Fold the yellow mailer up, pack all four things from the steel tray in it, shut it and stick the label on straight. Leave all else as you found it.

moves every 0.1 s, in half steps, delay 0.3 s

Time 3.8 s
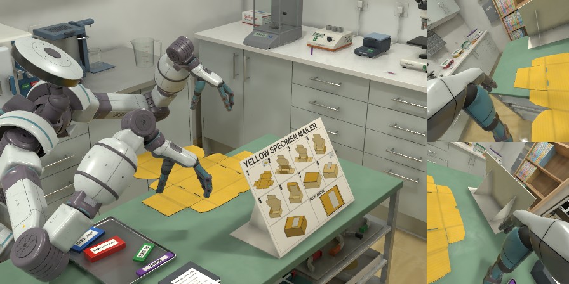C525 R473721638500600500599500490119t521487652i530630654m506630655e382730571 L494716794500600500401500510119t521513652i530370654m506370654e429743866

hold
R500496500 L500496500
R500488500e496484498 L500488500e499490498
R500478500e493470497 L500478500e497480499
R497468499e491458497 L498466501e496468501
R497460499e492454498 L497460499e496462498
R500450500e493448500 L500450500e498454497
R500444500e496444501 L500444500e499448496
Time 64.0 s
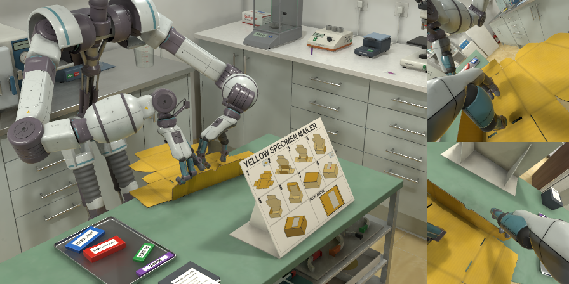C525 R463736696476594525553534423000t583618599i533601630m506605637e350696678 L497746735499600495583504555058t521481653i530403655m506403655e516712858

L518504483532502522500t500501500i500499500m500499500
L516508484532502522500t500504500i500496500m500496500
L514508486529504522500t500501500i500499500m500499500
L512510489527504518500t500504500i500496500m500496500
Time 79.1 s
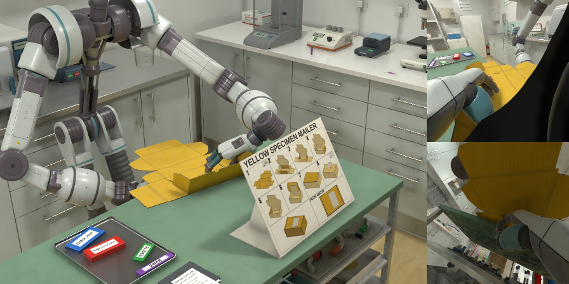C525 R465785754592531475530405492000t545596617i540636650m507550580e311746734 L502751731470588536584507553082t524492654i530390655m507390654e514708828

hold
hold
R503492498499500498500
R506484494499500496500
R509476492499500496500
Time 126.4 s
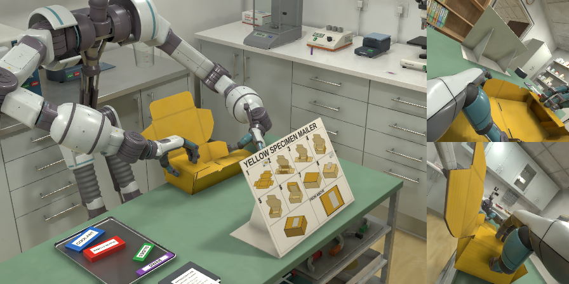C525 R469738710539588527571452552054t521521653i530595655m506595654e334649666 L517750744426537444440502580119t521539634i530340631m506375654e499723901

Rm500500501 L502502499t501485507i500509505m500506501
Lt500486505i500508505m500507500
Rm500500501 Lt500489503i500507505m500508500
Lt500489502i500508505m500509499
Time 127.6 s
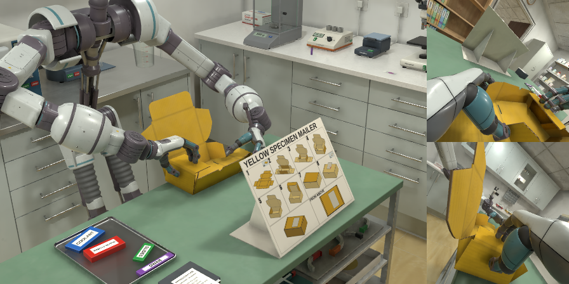C525 R470738710539588527571453552056t522520653i530595655m506597655e335649666 L517749744427537443439502579087t521493654i529376652m505394655e499722901

Lt499518498i501498498m500481502
Rm500496500 Lt499525499i501489498m500472502
Lt500519499m500469500
Rm500496499 Lm500487498
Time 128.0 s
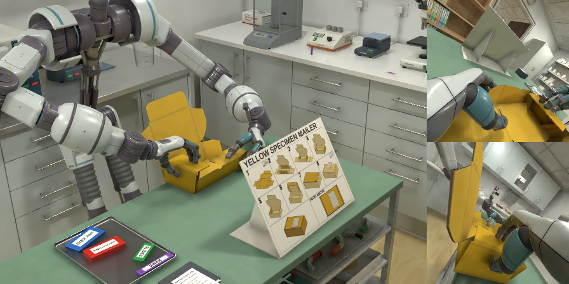C525 R470738710539588527571453552056t521520653i530595655m506598655e335649666 L517749744427537443439502579068t521485654i529389656m506404655e499722901

Rm500495499 Lm500498499
L498500501500496500500t500499500i500501500m500501500
Rt500502500m500495499 L496498505501490502500t500492501i500506501m500502501
Rm500494499 L494496509503484501500t500498500i500502500m500503500
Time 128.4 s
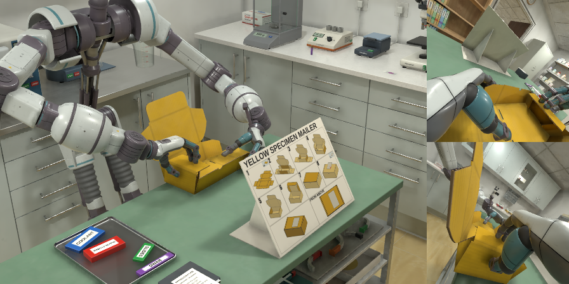C525 R470738710539588527571453552056t521520653i530595655m506597655e335648666 L517749744427537443439502579105t521504653i530380655m506377654e499722901

L492494513504480502500t500498500i500501500m500502500
L490492514504478502500t500491501i500506501m500504500
Rt501503500m500493499 L488494515504478502500t500499500i500501500m500502500
L492494513504480502500t500503500i500498500m500500499
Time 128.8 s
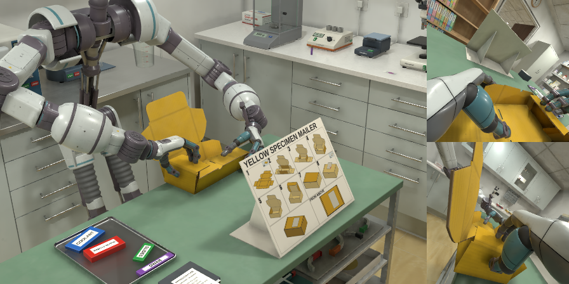C525 R470738710539588527571453552056t521520653i530595655m506597655e335648666 L516748745432538437432500573098t521500654i530383655m506380655e500718907

L492496510502482503500t500498500i500501500m500501500
L494494506501488502500t501486500i499510500m500505500
Rt501503500m500493498 Lt501474500i499517501m500509501
Lt501478499i500515501m500508500
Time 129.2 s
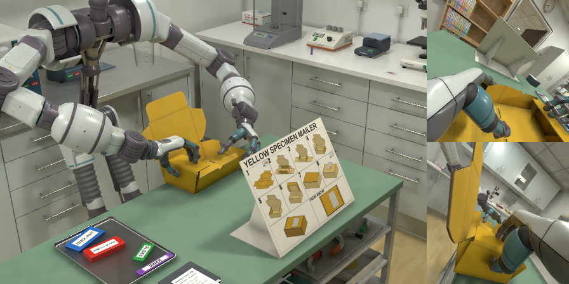C525 R470738710539588527571453552056t521520653i530595655m506596655e335648666 L515747748441539429422497563095t521498654i530384655m506382654e505708913

Lt499515499i501493499m500498500
Rt501504500 Lt499523499i501486498
Rm500495500 Li501486498m500496500
Rm500496500 Lt500505499i500497499m500500499
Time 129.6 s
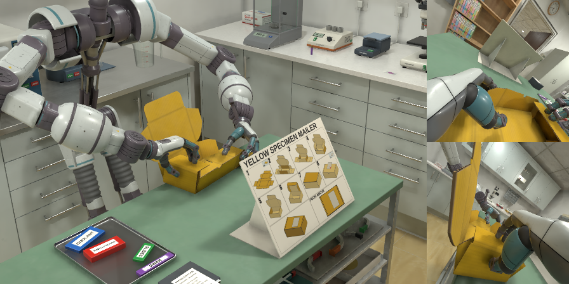C525 R469738710539588527571453552055t521520653i530595655m506594654e335648666 L514747748443538427421497561066t522479654i529395656m506390655e504708914

L503502498i500501500m500500499
Rt501504500 L508502494t500493500i500507501m500502500
Rm500496500 L512504492t500498500i500504501
L516504492t500496500i500506500m500505500
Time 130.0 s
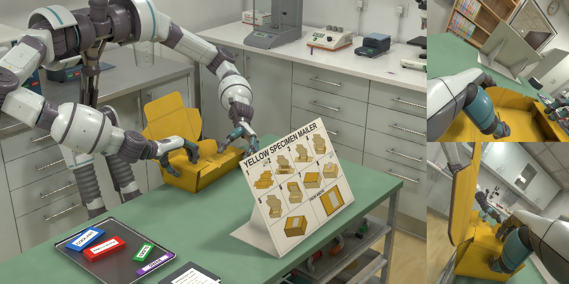C525 R469738710539588527571453552055t521520653i530595655m506594654e335648666 L514747748443539428421497561092t521497653i530384654m506386654e505708914

Rt501504500m500497500 L518504491t500495500i500507500m500508500
L517502489t500491500i500509500m500510500
Rt501504500 L517502489t500490500i500510500m500511500
L515502490t500496500i500505500m500506500
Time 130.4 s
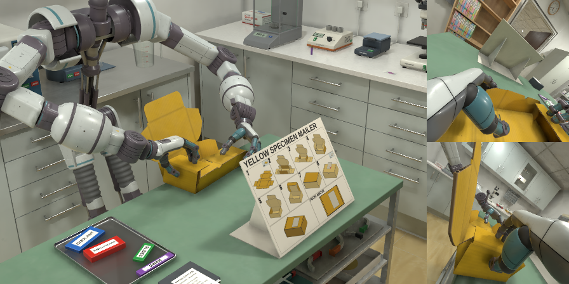C525 R469738710539588527571453552054t521520654i530595655m506594654e335648666 L517747746443538428421497561080t521492653i530392655m506392654e506708912

Rm500497500 L513500491t500497500i500505500m500505500
Rt501504499 L510502493t500498500i500505500m500505500
L507502496t500497500i500505500
Lt500496500i500505500m500505500
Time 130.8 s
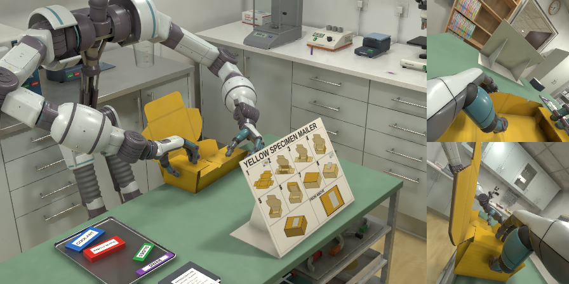C525 R469738710539588527571453552054t521521654i530595655m506595654e335648666 L520747744443539428421497561062t522484653i530401655m506402654e507709910

Rm500498500 L502500499t500496500i500505500m500504500
Lt500496500i500505500m500504500
Lt500496500i500506500m500504500
Lt500496500i500505500m500504500
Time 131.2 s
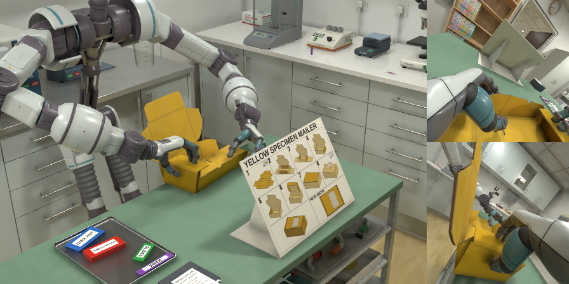C525 R469738710539588527571453552054t521521653i530595655m506595654e335649666 L520747744443538428421497561051t522480653i530407655m506408654e507709909

Lt500495500i500506500m500504500
Rt501503500 Lt500495500i500506500m500504500
Lt500495500i500506500m500504500
Rt501502500 Lt500495500i500506500m500504500
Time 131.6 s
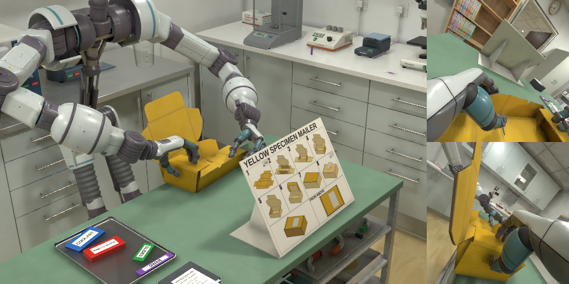C525 R469738710539588527571453552054t522521653i530595655m506595654e335649666 L520747744443539428421497561041t522475653i530414655m506413654e507709909

Lt500495500i500506500m500504500
Lt500495500i500503500m500504500
Rt500502500 Lt499495500i500500499m500504501
Lt499495500m500504501
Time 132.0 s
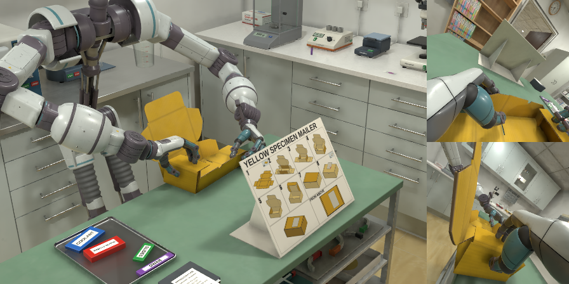C525 R469738710539588527571453552054t522521653i530595655m506595654e335649666 L520747744443539428421497561027t522468653i530422655m506419654e507709909

Lt500495500m500505500
Rm500498500 Lt500495499i500499500m500506499
Lt500495500m500506500
Lt500495500i500499500m500505500
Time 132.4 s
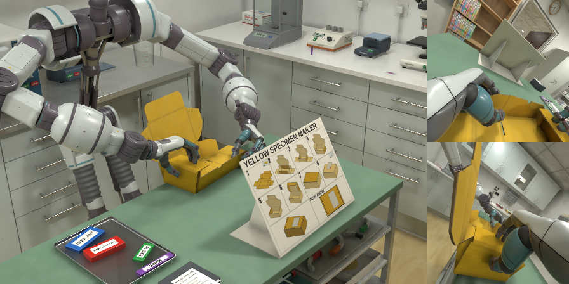C525 R469738710539588527571453552054t521521653i530595655m506595654e335649666 L520747744443539428421497561020t521463653i530421654m506423655e507709909

Rt500501500 Lm500505500
Lt500495500m500500499
Rm499499501 Lt500495500i500499500
Lt500495500
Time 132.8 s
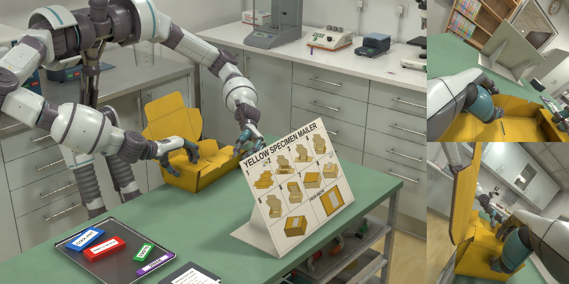C525 R469738710539588527571453552054t521521653i530595655m506595654e335649666 L520747744443539428421497561011t522457653i530420654m506430655e507709909

Lt500495500
Lt500499499
Rm500499500 Lt500494497i500504499m500502499
Lt501487495i500509498m500505498
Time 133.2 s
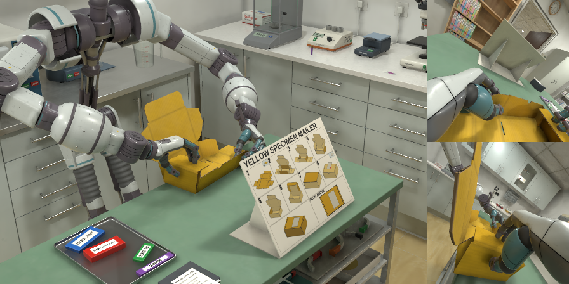C525 R469738710539588527571453552054t521521653i530595655m505595655e335649666 L520747744443539428421497561007t522451653i530419654m506428654e507709909

Lt502481492i500513496m500507497
Rt501501501 Lt502487495i500509497m500505498
Lt501488495m500505498
Lt501487494i499510497m500506497
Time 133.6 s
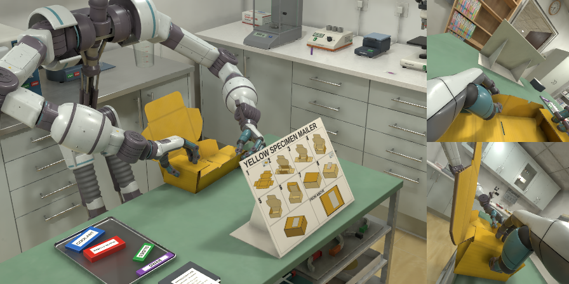C525 R469738710539588527571453552054t521521653i530595655m506595655e335649666 L520748744443539428421497561000t522445651i530423653m506430654e507709909

Rt501500500m500499500 Lt502485494
hold
Rt501500499 Li500510497
Li500511497m501507498
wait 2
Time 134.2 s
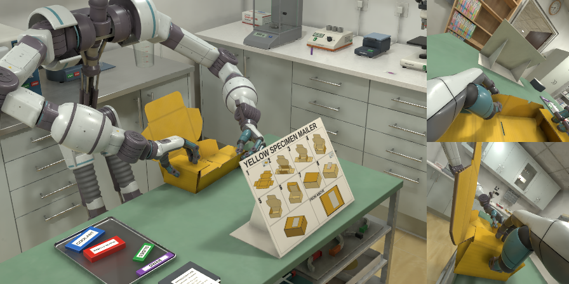C525 R470738710539588527571453552055t521520653i530595655m506595654e335648666 L520747744443538428421497561000t522444651i529424654m506430654e507709909

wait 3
R497500495503496501500t501498500i500502500m500501500
R493494490505490497500
R489484483506484494500t500495500i500505500m500505500
R485476481507482493500t499499500i500501500m500503500 Lt501484493
R483468478507480493500t499496500i500504500m501505500
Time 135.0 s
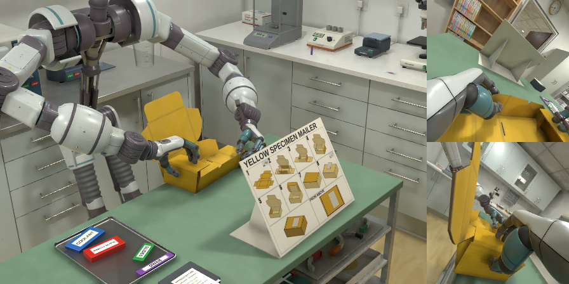C525 R469738710539587529569452553057t522519653i530597655m506596654e334649666 L521748744443539428421497561000t522445651i529424654m506431654e507709909

R483466478508482494500t499499500i500501500m500502500e500488500
R484460477501486502500t500495500i500505500m500504500e503466498
R486454476495490511500t500499500i500502500m500501500 Le504494499
R486446478491490516500t500496500i500505500m500503500
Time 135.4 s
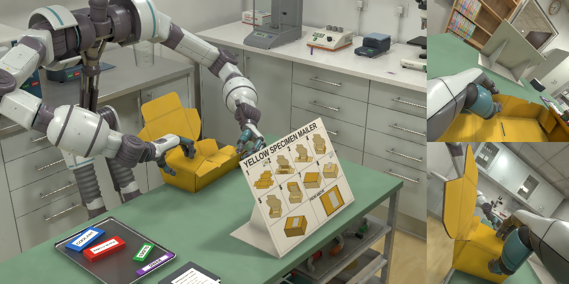C525 R466732706539584538560446559065t521516653i530600655m506601654e333649666 L520747744443539428421497561000t522445651i529424654m506430654e507709909

R486438476491492516500t500499500i500501500m500501500 Lm500508496
R487440477491492516500t500495500i500504500m500504500
R488442479491492516500t500498500i500501500m500501500
R495448482489492517500t500496500i500504500m500504500e512448504 L502500499
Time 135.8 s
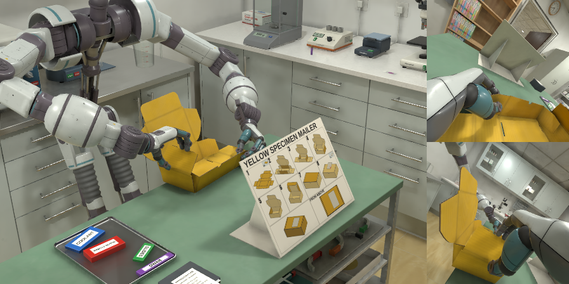C525 R462722701530588536560453565072t521512653i530605655m506604654e334637666 L521747744443538428421497561000t522445651i529424654m506430654e507708909

R500458486488492518500t500499500i500501500m500501500e518462502 L502500499500498500500
R515470497488490518500t500496500i500504500m500504500 L503500498
R529478507486490519500t500498500i500501500m500501500 L505500497500496500500
R547482519484488520500i500501500m500502500 L509500496500496500500
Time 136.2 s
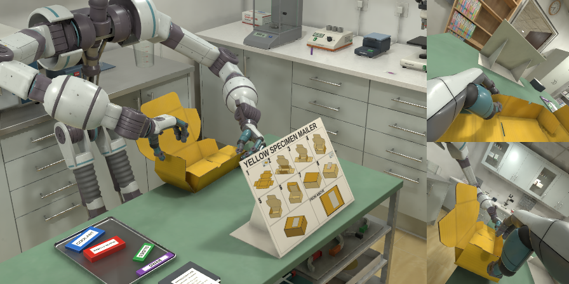C525 R460712697518593531561464571078t521509653i530608655m506607654e335627667 L521748744443539427421497561000t522445651i529424654m505431654e507708909

R555486528484488523500t500503500i500499500m500498500e593464510 L509502496500494500500
R555490535484488520500t500502500m500499500e594472512 L511502498
R549494534485490517500t500506500i500497500m500498500 L508500497500496500500
R538512535490494514500t500501500i500499500 L504504499500496500500
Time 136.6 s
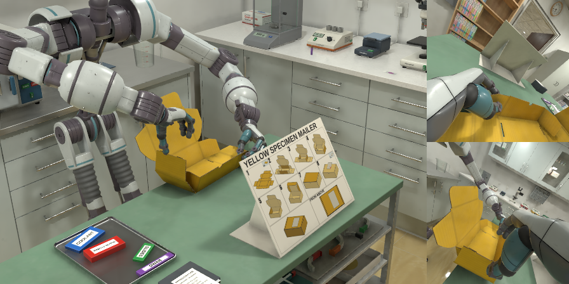C525 R467708700503597522559480579081t521508653i530609655m506609654e351619668 L522748743445539426419497558000t522445651i529424654m505431654e507709909

R532520534494498509500t500502500i500499500 L503498498500496500500
R524540532494500506500t500499500i500499500m500499500
R521556532496500505500
R519568533496500505500i500499500 Lt500485494
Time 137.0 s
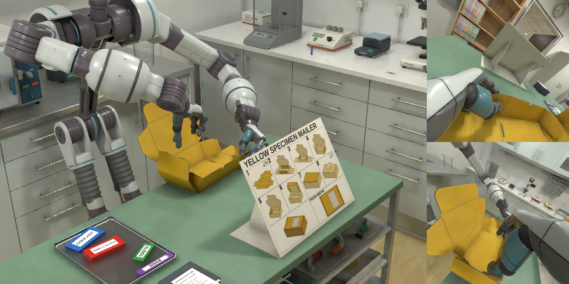C525 R476709706492599515556492582076t521511653i530607655m506607654e366614671 L523748742447538424417497556000t522445651i529424654m505431654e505712909

R517574529496500505500
R513572523
R508568516497500502500
R504562509
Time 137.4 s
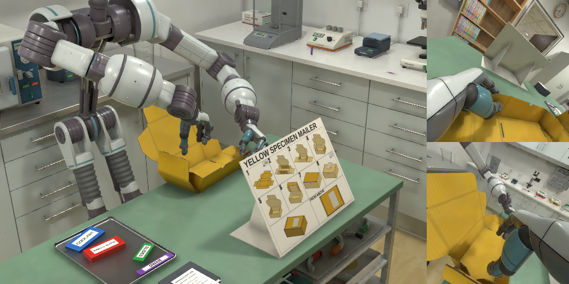C525 R479722713488599512556497583075t521511653i530606655m506606654e376618672 L523747742447539424417497556000t522445651i529424654m505431654e504712908

R503556508
R501554504
R502556503
R501554502
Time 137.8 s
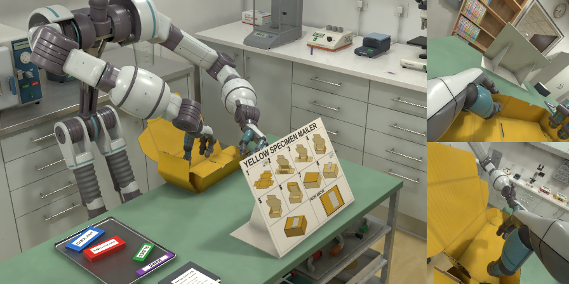C525 R481735715486598511556499583075t521511653i530606655m506606654e382624672 L523747742447539424417497556000t522445651i529424654m505431654e505712908

R501550502
R501542502
R501536502
R501530502
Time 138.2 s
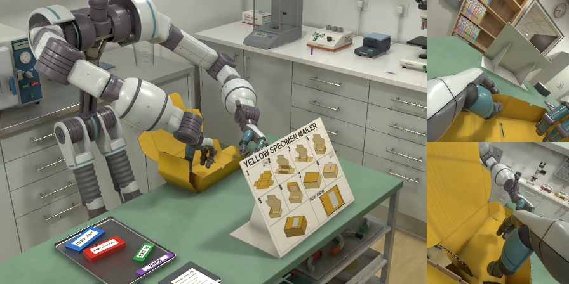C525 R481746716487598511556499583075t521511653i530606655m506606654e385631672 L523747742447539424417497556000t522445651i529424654m505431654e504712908

R500526500
R500518500
R499516498
R499516498
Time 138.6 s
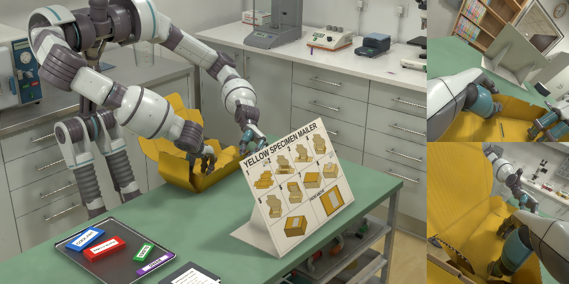C525 R481752716487599511556498583075t521511653i530606655m506606654e386636673 L523747742447539424417497556000t522445651i529424654m505431654e504712908

hold
Rm499501502
hold
Rm498501502
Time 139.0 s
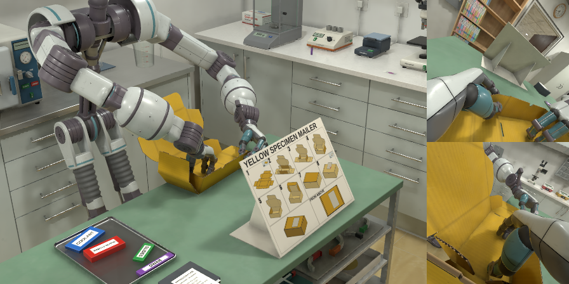C525 R481752716488599511556498583075t521510653i530606655m507605653e386636673 L523747742447539424417497556000t522445651i529425654m505431654e504712908

hold
Rm498502502
hold
L503500498
hold
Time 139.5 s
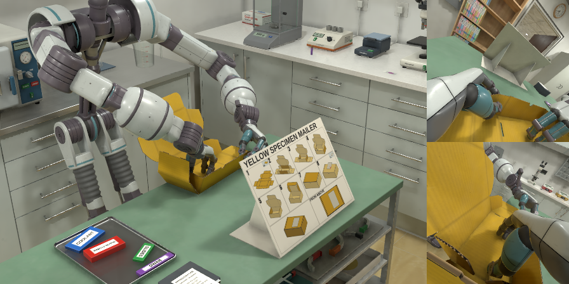C525 R481752716488599511556497583075t521510653i530606655m506605654e386636672 L523747742447539424417497556000t522445651i529425654m505431654e504712908

Rm498503502
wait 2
Lt500492497i500505498m501504498
Rm498504502 Lt501500500i500501500m500501500
Lt500501500i500499500m500499500
hold
Lt500500499i500499500m500499500
Lt500501500i500499500m500499500
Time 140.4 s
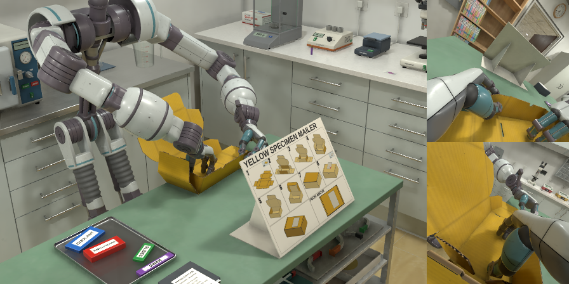C525 R481752716488599511556497583075t521510653i530606655m506605654e385637672 L523747742447539424417497556001t522447651i529423654m505429654e505712908

Rt500500501m498505502 Lt500502500i500498500m500498500
hold
Lt500505500i500497500m500496500
Lt500512501i500493500m500493500
Rt500498500m499503501 Lt500514502i500492501m501492500
Rt500502499i500497500m499500500 Lt500511501
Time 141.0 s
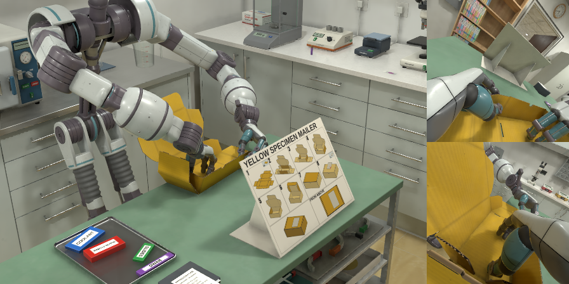C525 R481752716488599511556497583075t521511654i530606655m506605655e386636672 L523747742447538424417497556005t521449651i529421654m505427654e505712908

Rt501506499i500495500m500498500 Lt500506501i501498500
Rt501510500i500493500m500497500 Lt500503500i501501500
Rt500508500i500497500m500498500 Lt500505500i500498500m500497500
Rt500505500i500501500 Lt500508500i500494500m500493500
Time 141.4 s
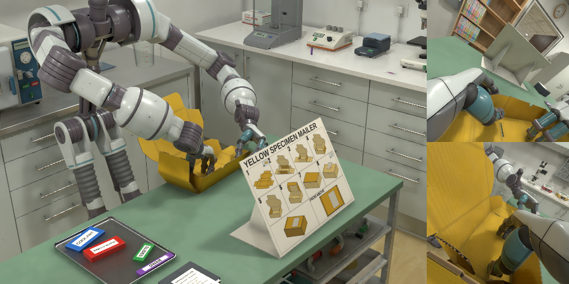C525 R481752716488599511556498583074t521511653i530604655m506605654e386636672 L523747742447538424417497556027t521463653i529413655m506419654e505712908

Rt500502500m499499501 Li500495500m500494500
Rt500501500i500503500 Li500498500
L504498502499502498500t500503500i500499500m500498500
Rt499500500i500502500m499500501 L511494509498506494500t500504500i500498500m500496500
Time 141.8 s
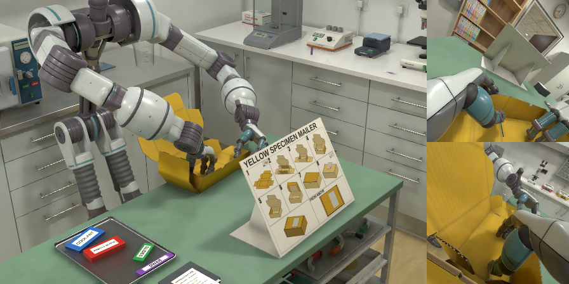C525 R481752716488599510556498583070t522513653i530601655m507606653e386636673 L523747742447538424417497556038t521470653i530409654m506414654e505712908

L523488521499510491500t500504500i500497500e522462512
Rt500499500 L532486529499514488500t500505500i500496500m500495500e497492517
Ri500501500 L532482534499516488500t500502500i500499500m500498500e476518518
L536478536497516485500t500505500i500496500m500496500e474524515
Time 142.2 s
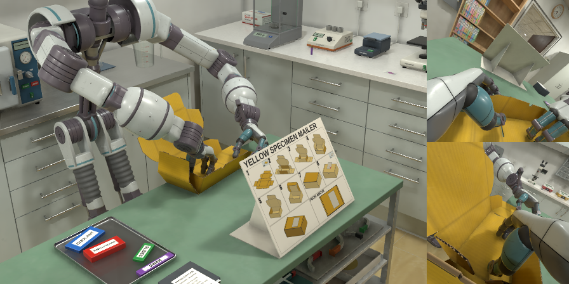C525 R481752716488599511556498583072t522513653i530604655m507605654e386636673 L524746744447539425419500558046t521474653i530407655m506409654e508707910

L537476533498518482500t500505500i500496500m500495500
L531480528497522481500i500497500m500496500
Rt500499500 L529480522497524481500
Ri500501500 L527482518497526478500i500501500
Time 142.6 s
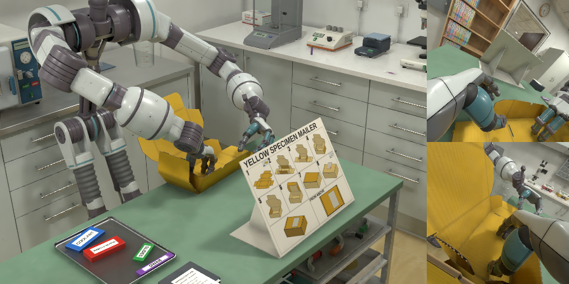C525 R481752716488599511556498583072t522512653i530604655m507605653e386636673 L531742751443544431425508566055t521479653i530403655m506405654e504710913

L527478516496528476500
L528480513497530473500
L527484511497530473500
L524484508497530473500
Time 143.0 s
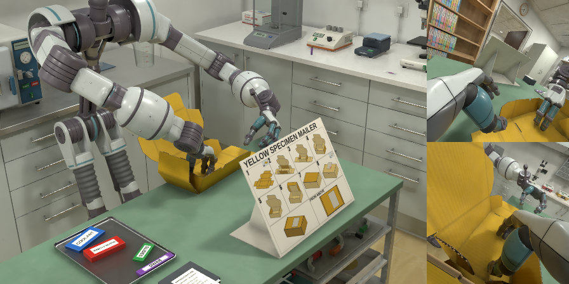C525 R481752716488599511556498583073t522512653i530605655m507605653e386636673 L536738756439552439440520577060t521482653i530402655m506402654e503713910

L521486506498530475500
L518488502498528475500
L516494499498528475500
L514500496498528475500
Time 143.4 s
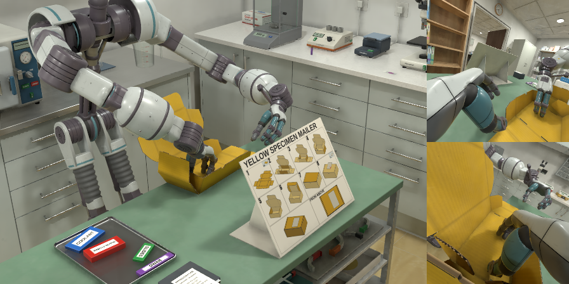C525 R481752716488599511556498583073t522512653i530605655m507605653e386636673 L541735759439562450462532587060t521482653i530402655m506402654e506714903

L514504496498528475500
L514506493498528475500
L513510491498528475500e523488456
L514512488498528475500
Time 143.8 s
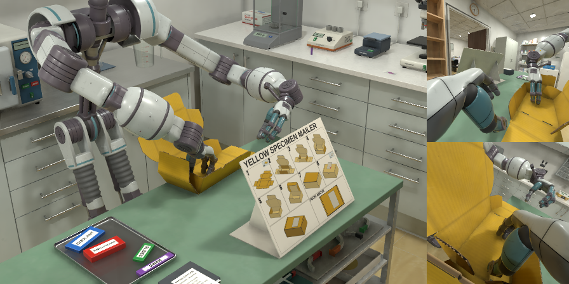C525 R481752716488599511556498583073t522512653i530605655m507605653e386636673 L544734760442571461486539591060t521482653i530402655m506402654e510713895

L512516489498528475500
L512516489498528475500
L511516491498526475500
L511514491497524478500
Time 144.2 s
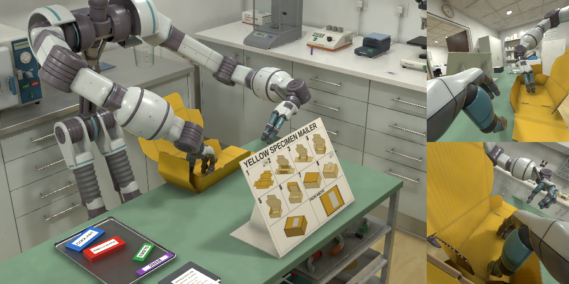C525 R482752716488599511556498583073t522512653i530605655m507605653e386636673 L546736759449580470511541590060t521482653i530402655m506402654e514711886

L509514492498522479500
L506510494499520484500
L504506495498516487500
L502504496499508491500
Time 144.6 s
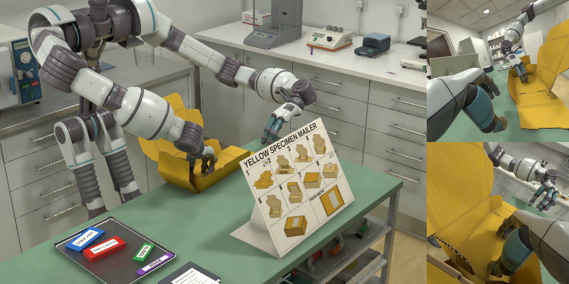C525 R481752716488599511556498583073t522512653i530605655m507605653e386636673 L549739758458587476533540585060t521482653i530402655m506402654e517710878

hold
L502502499502500499500
hold
hold
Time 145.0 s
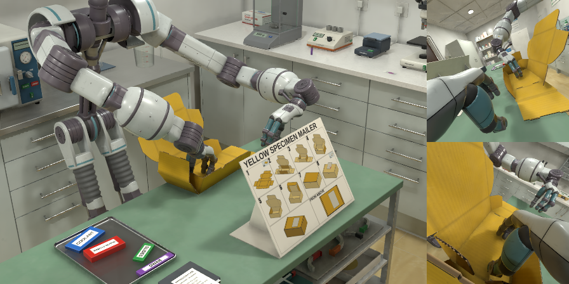C525 R481752716488599511556498583073t522512653i530605655m507605653e386636673 L549740757463590478544538581060t521482653i530402655m506402654e517709876

hold
hold
L501504497
hold
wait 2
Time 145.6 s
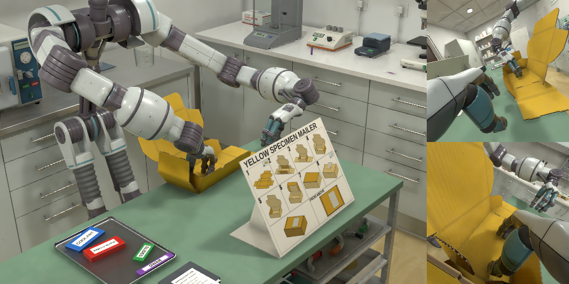C525 R481752716488599511556498583073t522512653i530605655m507605653e386636673 L549740757463591479544537582060t521482653i530402655m506402654e518709876

Lt501500500i500499500
Lt523494501i501486500m500493502
Lt554464491i503461493m500469502
Lt564436472i505439478m500441493
Lt541418451i506445472m500425473
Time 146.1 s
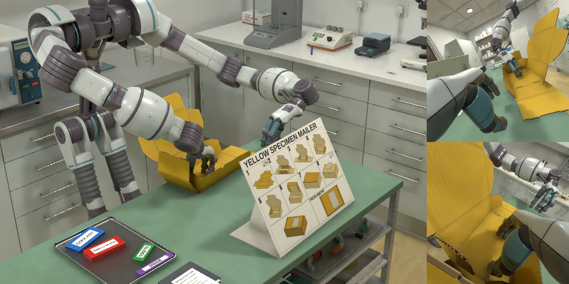C525 R481752716488599511556498583073t522512653i530605655m507605653e386636673 L549740757463591479544537582062t527481654i530398655m506400655e518709876

Lt499424447m501445471
Lt483453466i502488490
Lt485481487i501493493m500494494
Lt493499502i501501501m500514512
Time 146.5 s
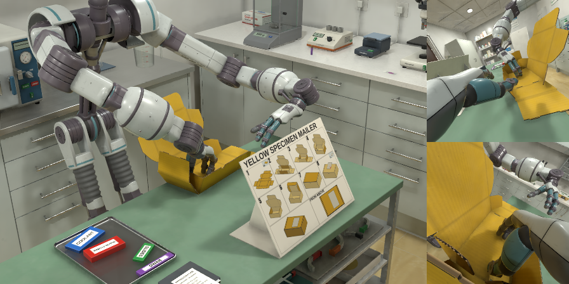C525 R481752716488599511556498583073t522512653i530605655m507605653e386636673 L549740757463591479544537582048t593394606i536332628m506319635e518709876

Lt493510514i502513511m500569529
Lt485519520i503530522m501622498
Lt474524518i503526518m501611443
Lt475517510m500560430
